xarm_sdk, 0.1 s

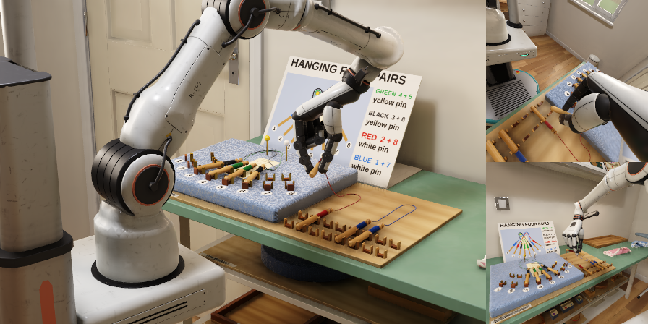R 565 53 132, -14 -16 -98, -50 86 -7, 0, tips 21 52 177, 23 81 178, 9 65 89, -14 60 79, -31 59 73. Camera -602 -1125 713, 59 73 -33, 78 -63 0
arm.set_servo_cartesian([564.8, 52.9, 131.9, -176.0, -11.4, -150.9])
arm.set_gripper_position(0)
arm.move_thumb(20.9, 52.2, 176.6)
arm.move_index(22.6, 81.5, 178.1)
arm.move_middle(9.4, 64.5, 89.2)
arm.move_ring(-14.0, 60.4, 79.5)
arm.move_little(-30.8, 59.0, 72.5)

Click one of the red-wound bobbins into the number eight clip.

arm.set_servo_cartesian([574.5, 79.4, 130.9, -174.9, -11.7, -144.0])
arm.move_thumb(22.8, 66.3, 172.3)
arm.move_index(25.0, 66.9, 173.1)
arm.move_middle(9.3, 64.5, 89.0)
arm.move_ring(-14.4, 60.0, 79.7)
arm.move_little(-30.2, 58.9, 72.7)
